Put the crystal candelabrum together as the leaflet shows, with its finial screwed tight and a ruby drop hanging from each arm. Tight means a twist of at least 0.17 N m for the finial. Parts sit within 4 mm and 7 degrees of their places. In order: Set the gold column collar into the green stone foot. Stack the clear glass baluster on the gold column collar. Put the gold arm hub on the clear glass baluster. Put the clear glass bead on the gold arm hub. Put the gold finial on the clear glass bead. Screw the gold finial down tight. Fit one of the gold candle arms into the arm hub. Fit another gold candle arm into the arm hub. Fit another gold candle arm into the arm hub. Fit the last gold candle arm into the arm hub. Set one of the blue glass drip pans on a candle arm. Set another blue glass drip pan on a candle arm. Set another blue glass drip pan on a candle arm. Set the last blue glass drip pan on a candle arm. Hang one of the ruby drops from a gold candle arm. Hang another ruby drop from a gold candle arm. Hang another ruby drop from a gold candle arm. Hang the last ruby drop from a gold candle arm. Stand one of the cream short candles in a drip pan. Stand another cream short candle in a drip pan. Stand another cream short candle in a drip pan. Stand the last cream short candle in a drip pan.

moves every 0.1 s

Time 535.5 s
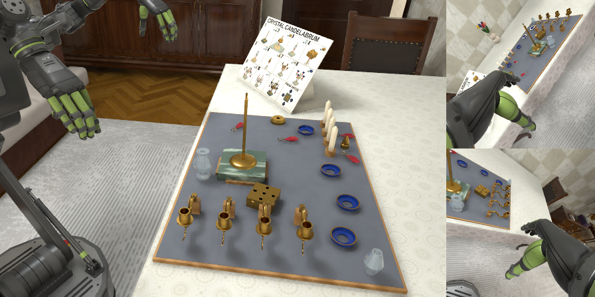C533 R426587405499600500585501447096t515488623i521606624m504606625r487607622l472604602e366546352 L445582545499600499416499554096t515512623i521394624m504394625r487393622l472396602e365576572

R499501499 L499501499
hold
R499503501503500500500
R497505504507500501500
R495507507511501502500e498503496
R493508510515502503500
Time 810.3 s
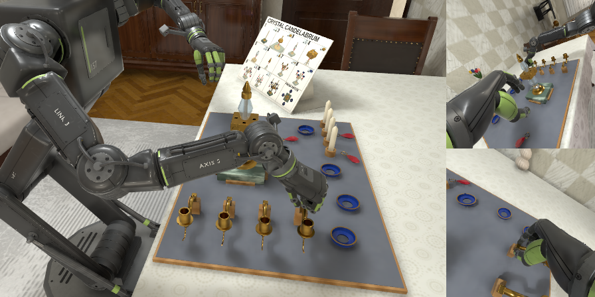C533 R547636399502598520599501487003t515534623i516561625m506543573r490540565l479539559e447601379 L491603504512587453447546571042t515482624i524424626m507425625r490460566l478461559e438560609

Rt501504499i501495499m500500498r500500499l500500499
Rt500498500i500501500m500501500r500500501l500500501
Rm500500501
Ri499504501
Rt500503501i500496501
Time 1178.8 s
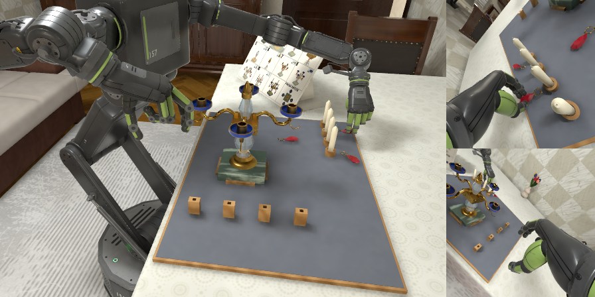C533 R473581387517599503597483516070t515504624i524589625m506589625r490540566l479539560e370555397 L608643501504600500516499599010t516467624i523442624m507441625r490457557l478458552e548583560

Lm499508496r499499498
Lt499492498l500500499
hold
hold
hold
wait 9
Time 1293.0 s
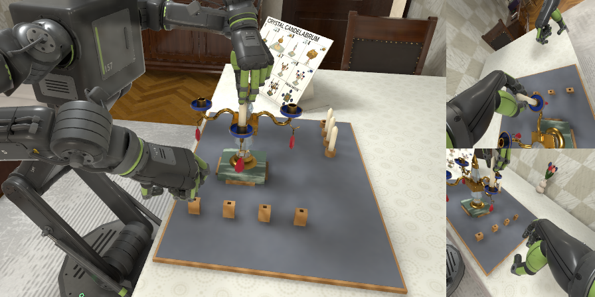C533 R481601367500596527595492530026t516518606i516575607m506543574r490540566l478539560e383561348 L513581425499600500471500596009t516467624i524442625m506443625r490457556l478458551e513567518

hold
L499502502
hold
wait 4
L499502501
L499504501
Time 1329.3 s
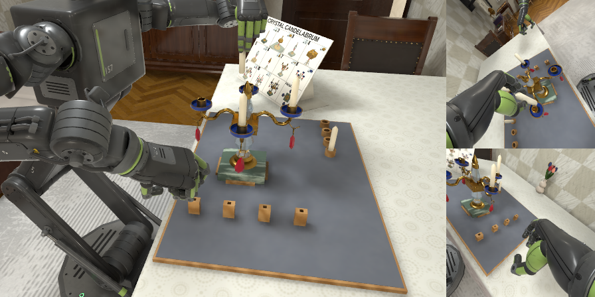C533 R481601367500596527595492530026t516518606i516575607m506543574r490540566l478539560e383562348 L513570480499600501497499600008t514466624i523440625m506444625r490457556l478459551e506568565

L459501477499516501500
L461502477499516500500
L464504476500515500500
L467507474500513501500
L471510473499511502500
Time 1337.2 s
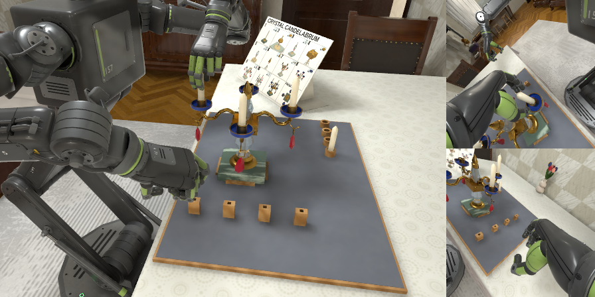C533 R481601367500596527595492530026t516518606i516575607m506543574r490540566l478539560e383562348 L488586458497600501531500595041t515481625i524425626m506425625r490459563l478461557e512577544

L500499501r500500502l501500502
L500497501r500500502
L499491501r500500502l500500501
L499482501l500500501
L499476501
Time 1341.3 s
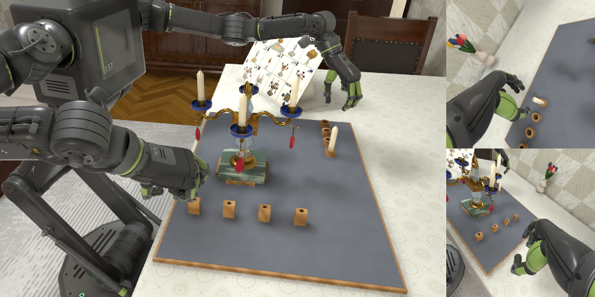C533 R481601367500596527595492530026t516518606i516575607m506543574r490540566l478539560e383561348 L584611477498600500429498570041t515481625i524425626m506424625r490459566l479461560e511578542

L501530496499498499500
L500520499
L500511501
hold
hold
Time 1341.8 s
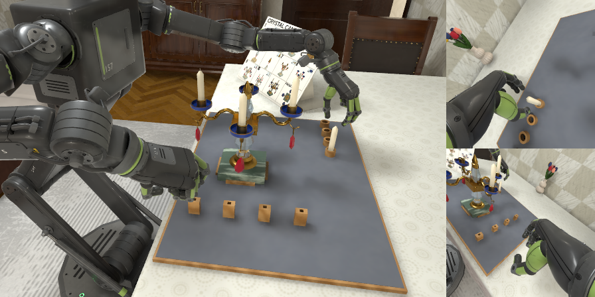C533 R481601367500596527595492530026t516518606i516575607m506543574r490540566l478539560e383561348 L585620475498600499427499569041t515481625i524425626m506424625r490459566l479461560e510583541

hold
hold
L500503501
L500505500
L500510500
L500514500
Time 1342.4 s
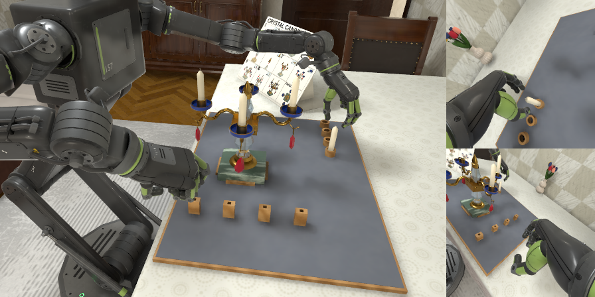C533 R481601367500596527595492530026t516518606i516575607m506543574r490540566l478539560e383561348 L585622475498600499427499569041t515481625i524425626m506424625r490459566l479461560e510584540

L500518501
L500519501e500502499
L500519501
L500516501
L500512500
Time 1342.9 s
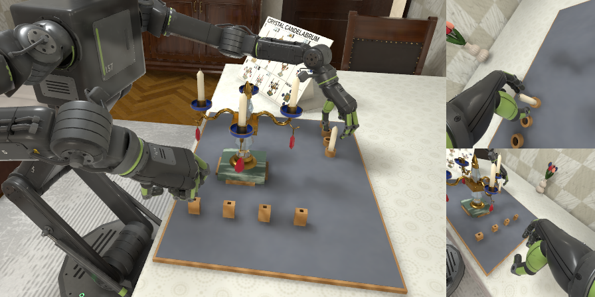C533 R481601367500596527595492530026t516518606i516575607m506543574r490540566l478539560e383561348 L586632475498600499427499569041t515481625i524425626m506424625r490459566l479461560e509587539

L500508501
hold
hold
hold
L498500501t500495500i500505500m500504501
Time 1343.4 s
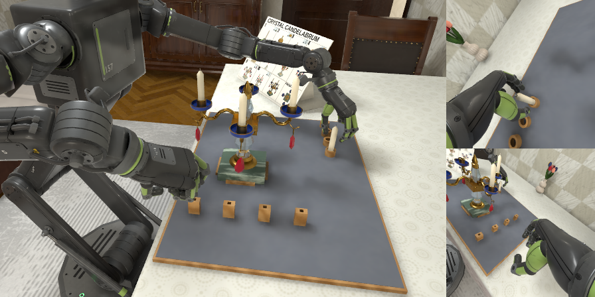C533 R481601367500596527595492530026t516518606i516575607m506543574r490540566l478539560e383561348 L586633475498600499427500569041t515481625i524425626m506425625r490459566l479461560e509588539

L497500500
Li500503500m500504500
Lt500495499i499503499m500502499r500500499l500500499
Lt500500499i499500500m500501500r500501500l500499500
Lt500501500i500499500l501500500
Lt500497500i500504500m500505500l500500501
Lt500496500
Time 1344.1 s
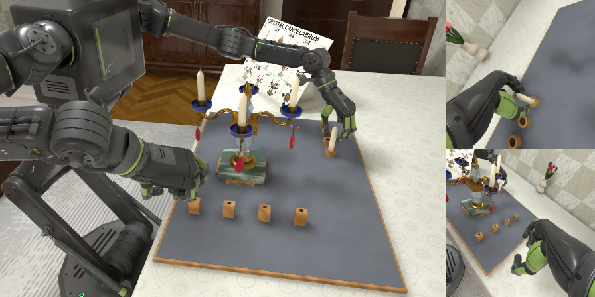C533 R481601367500596527595492530026t516518606i516575607m506543574r490540566l478539560e383561348 L585633475498600499427500569030t515475624i523431625m506431625r490460566l479461560e509588539

Lt500496500i500505500m500505500
Lt500496500i500504500m500505500r500499500
Li500504500m500505500
Lt500496500i500505500m500505500l500500499
Lt500496500i500504500m500505500
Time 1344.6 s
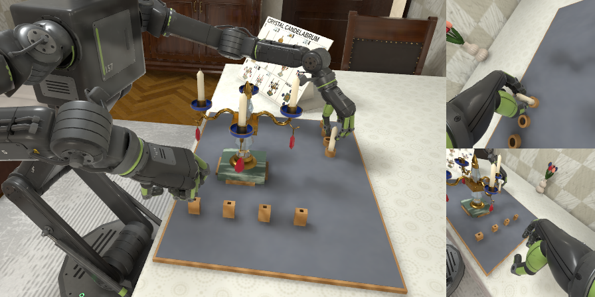C533 R481601367500596527595492530026t516518606i516575607m506543574r490540566l478539560e383561348 L585633475498600499427500569015t515469624i523439625m506439625r490459566l479461560e509588539

Lt500496500i500505500m500505500
Lt500501500i500505500m500503500
Lt500499500i500501500m500501500
Lt500493498i500501499m500502498r500500499
Lt501488497i499502499m500503498r500500497l501500497
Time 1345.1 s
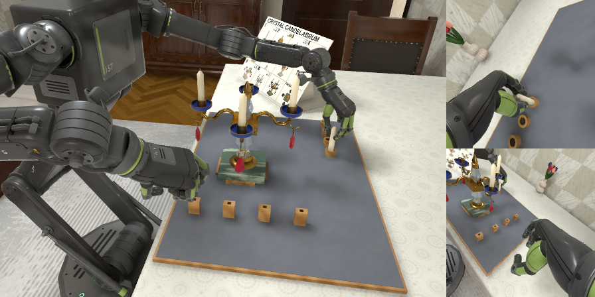C533 R481601367500596527595492530026t516518606i516575607m506543574r490540566l478539560e383561348 L585633475498600499427500569011t515468625i524442626m506442626r490459566l478461559e509588539

Lt501492498
Li499504499m500504499r500500497
Lr500500497l500500498
Lt500493498r500500497l500500498
Lm500504498r500500497l500499498
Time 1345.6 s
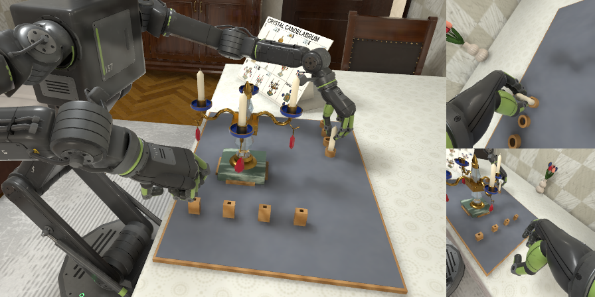C533 R481601367500596527595492530026t516518606i516575607m506543574r490540566l478539560e383561348 L585633475498600499427500569010t515467624i523442626m506442626r490460561l479461555e509588539

Lr500500497l500499498
Lt500492498l500499498
Lr500499498l500499498
hold
Li499505498r499499498l500499499
Lt500491497r499499499l500499499
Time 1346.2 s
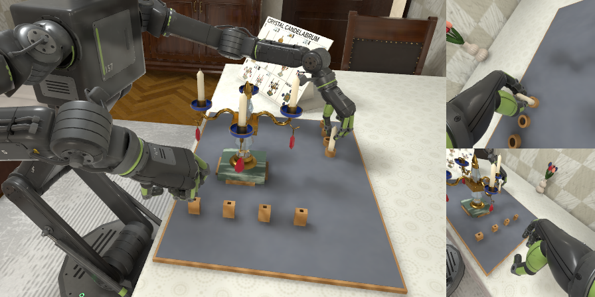C533 R481601367500596527595492530026t516518606i516575607m506543574r490540566l478539560e383561348 L585633475498600499427500569009t515467624i523442625m506442625r490459557l478459552e509588539

hold
Lm500505498r500498499
hold
Lt501490497
L499499501
L499497500
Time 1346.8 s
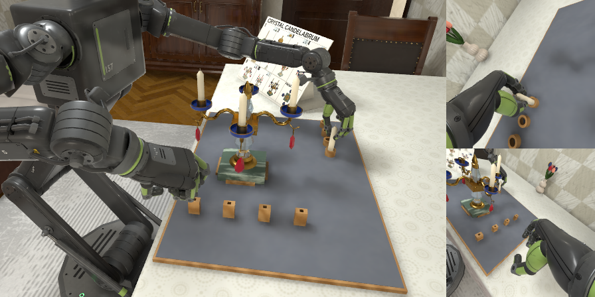C533 R481601367500596527595492530026t516518606i516575607m506543574r490540566l478539560e383561348 L585633475498600499427500569009t515467624i523442625m506442625r490457556l478458551e509588539

L500493501
L500490501
L499487501
L499486501
L500486501
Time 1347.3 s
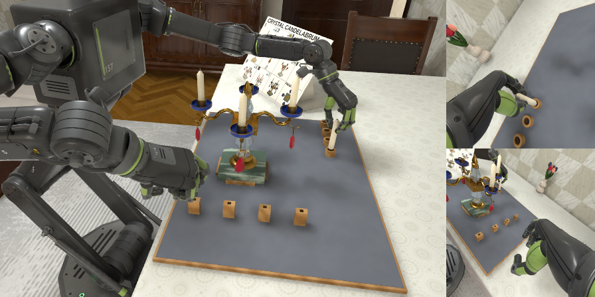C533 R481601367500596527595492530026t516518606i516575607m506543574r490540566l478539560e383561348 L585626474499600499427500569009t515467624i523442625m506442625r490457556l478458551e510586540

L500489501
L499492500
L499496501
L499498501
hold
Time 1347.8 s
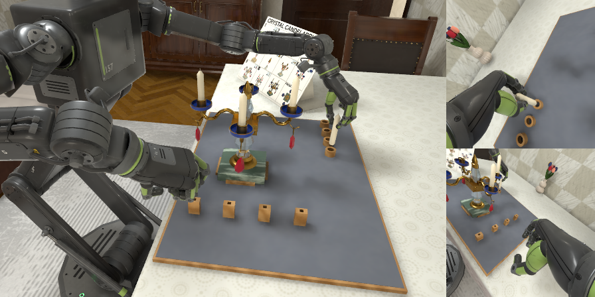C533 R481601367500596527595492530026t516518606i516575607m506543574r490540566l478539560e383561348 L585623474498600499427500569009t515467624i523442625m506442625r490457556l478458551e510584540

hold
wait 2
L499497502
L499491502
L499480502
L498471503
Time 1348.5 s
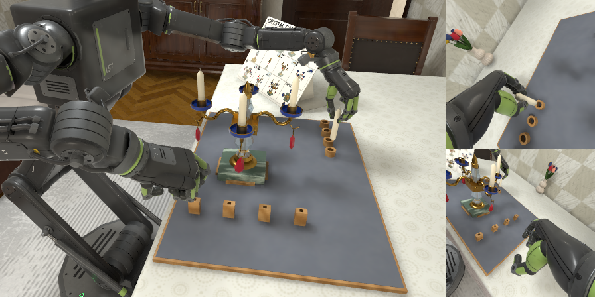C533 R481601367500596527595492530026t516518606i516575607m506543574r490540566l478539560e383561348 L585617474498600499427500569009t515467624i523442625m506442625r490457556l478458551e511582541

L496464505
L493461507501502500500
L488462509501504500500e502479511
L483464510500505500500
L479466512500506500500
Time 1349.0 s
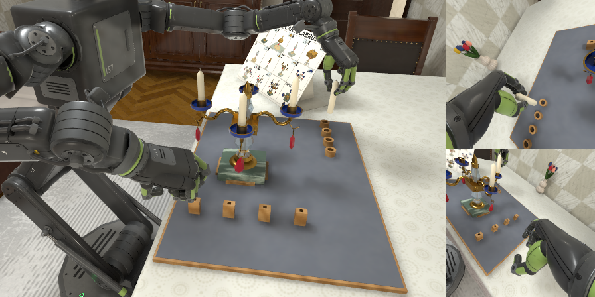C533 R481601367500596527595492530026t516518606i516575607m506543574r490540566l478539560e383562348 L579597478499600500432500573009t515467624i523442625m506442625r490457556l478458551e512574546

L476467513500507500500
L473468514500508501500
L472469513500509501500
L469473511500510501500
L467477509500510501500
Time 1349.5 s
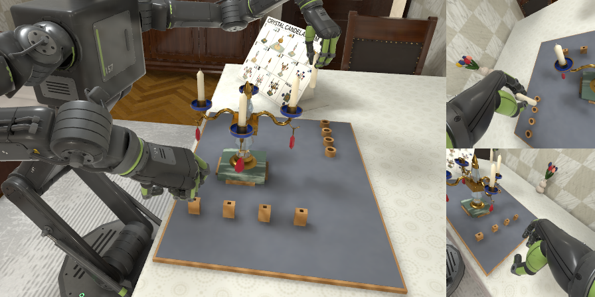C533 R481601367500596527595492530026t516518606i516575607m506543574r490540566l478539560e383562348 L564580484499600500444499583009t515466624i523442625m506442625r490457556l478458551e510569556

L465482506499510500500
L462487503499511500500e495494513
L459491501500511501500
L457494500500512501500
L455496500500512501500
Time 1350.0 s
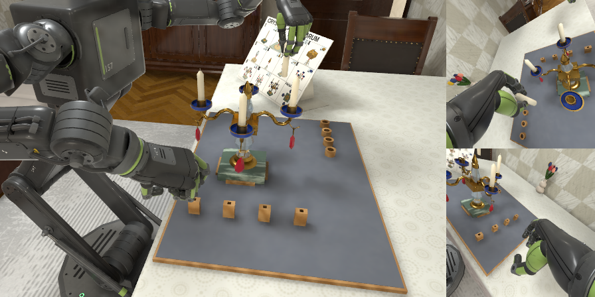C533 R481601367500596527595492530026t516518606i516575607m506543574r490540566l478539560e383561348 L543574485499600500463500593009t515466624i523442625m506442625r490457556l478458551e506568564

L456496499500511501500
L458500499500510501500
L461504499499509501500
L470510500499507502500
L479514500499505502500
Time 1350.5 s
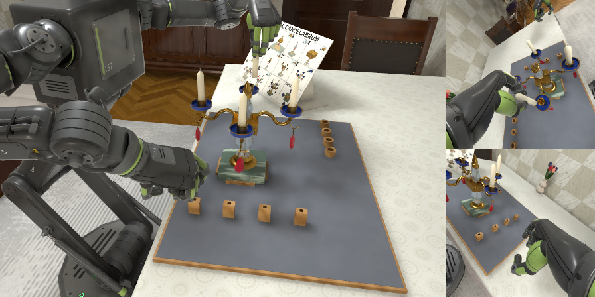C533 R481601367500596527595492530026t516518606i516575607m506543574r490540566l478539560e383561348 L523575484498600500478500597009t515466624i523442625m506442625r490457556l478458551e504570568

L487514499499503501500
L493510499
L497505500
hold
hold
L499502501
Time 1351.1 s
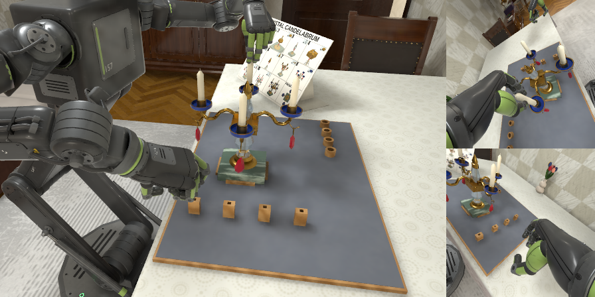C533 R481601367500596527595492530026t516518606i516575607m506543574r490540566l478539560e383561348 L521579484498600499479500598009t515466624i523442625m506442625r490457556l478458551e502573570

L499503501
L499503500
hold
L499502501
hold
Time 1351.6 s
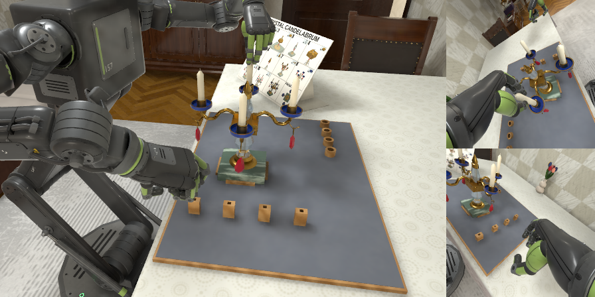C533 R481601367500596527595492530026t516518606i516575607m506543574r490540566l478539560e383561348 L520580483497600499479500598009t515466624i523442625m506442625r490457556l478458551e502573570

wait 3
L500501500
L500502500
L499503501
L499504501
L499504501
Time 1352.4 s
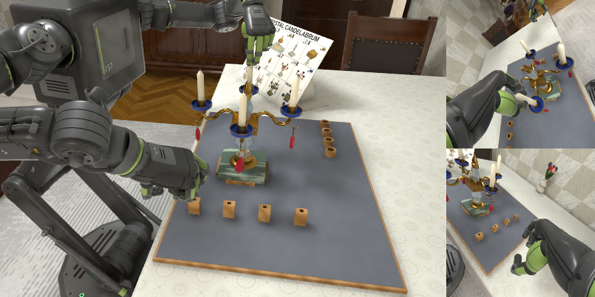C533 R481601367500596527595492530026t516518606i516575607m506543574r490540566l478539560e383561348 L521580483497600499479500598009t515466624i523442625m506442625r490457556l478458551e502574570

L499505501
L499505502
L499505502
L499504501
hold
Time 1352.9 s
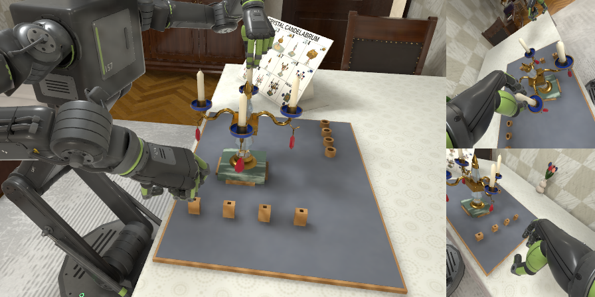C533 R481601367500596527595492530026t516518606i516575607m506543574r490540566l478539560e383561348 L521582483498600499479500598009t515466624i523442625m506442625r490457556l478458551e502575571

L500501501t502491497
L500501501
hold
hold
hold
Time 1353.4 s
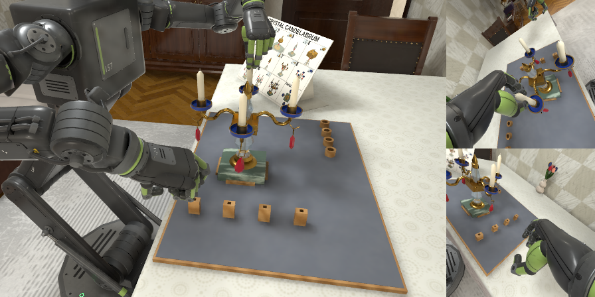C533 R481601367500596527595492530026t516518606i516575607m506543574r490540566l478539560e383561348 L521583483497600499479500598009t516466624i523442625m506443625r490457556l478458551e502575571

L499502502
L499503502e501495501
L499504501
L499505501
L499505501t500491498
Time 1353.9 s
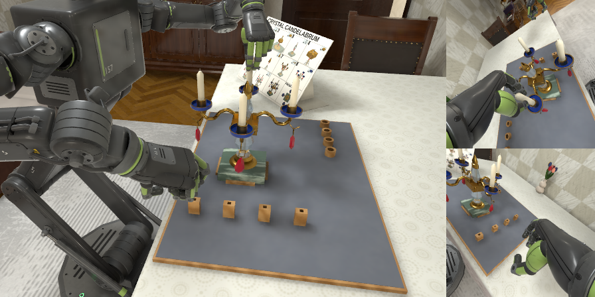C533 R481601367500596527595492530026t516518606i516575607m506543574r490540566l478539560e383562348 L521584483498600499480500598009t516466624i523442625m506443625r490457556l478458551e501575571

L500506502
L500505502
L499505501
L499504501
L500503501
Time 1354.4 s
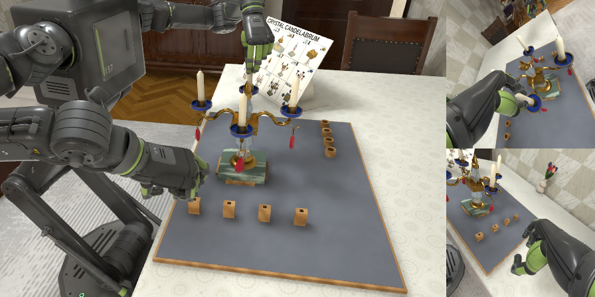C533 R481601367500596527595492530026t516518606i516575607m506543574r490540566l478539560e383562348 L521586483498600499479501598009t516467624i523442625m506443625r490457556l478458551e501576572

L500503501
hold
hold
hold
L499502501t500495499i500502499m500502499
